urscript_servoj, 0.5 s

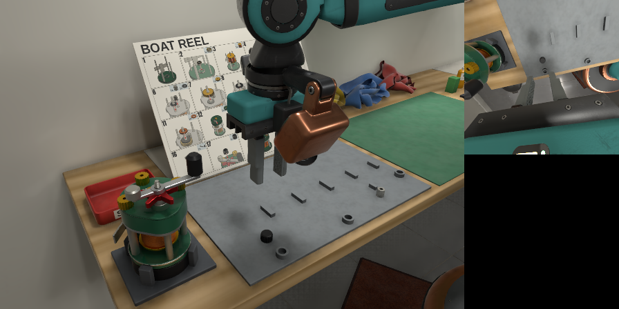R joints -22 4 95 0 80 -116, 660 236 136, 1 0 -100, -67 -74 0, 30. Camera 579 667 409, 26 -83 -49, -96 -29 -2
servoj([-0.3762, 0.0777, 1.6584, -0.0028, 1.3964, -2.0314])
rq_move(184)

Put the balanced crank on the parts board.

servoj([-0.4053, 0.1953, 1.3759, -0.0015, 1.5652, -1.3342])
